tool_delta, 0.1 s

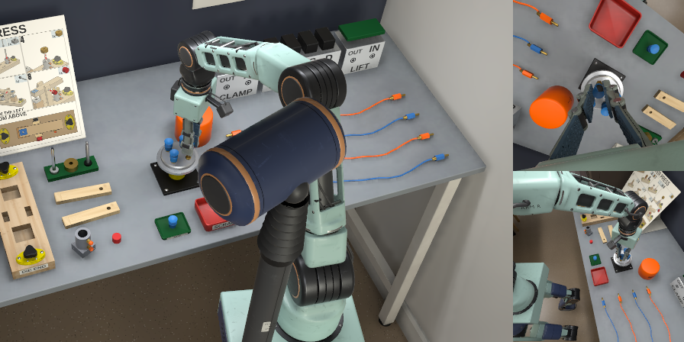R 23 1447 1303, 0 100 0, -37 0 -93, 18. Base. Camera 2427, 9 76 65, 99 -12 0

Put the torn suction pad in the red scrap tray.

R512508475500500500482 B500500500
